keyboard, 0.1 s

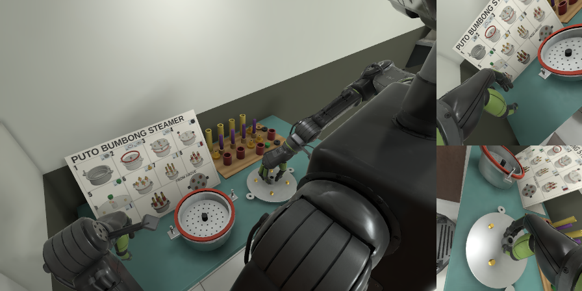R 167 618 566, 1 100 0, -100 1 -9, 16, tips 15 32 124, 24 61 125, 6 63 125, -10 41 58, -21 40 52. L -245 499 264, 0 100 0, 35 0 -94, 36, tips 15 -21 124, 24 -72 125, 7 -72 125, -10 -40 66, -21 -39 60. Base. Camera 1470, -4 62 78, 100 6 0

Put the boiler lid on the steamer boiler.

R> a1 r8 x15 thumb 0 3 -1 index 0 -1 -1 middle 0 -1 -1 little 0 1 -1 L> x1
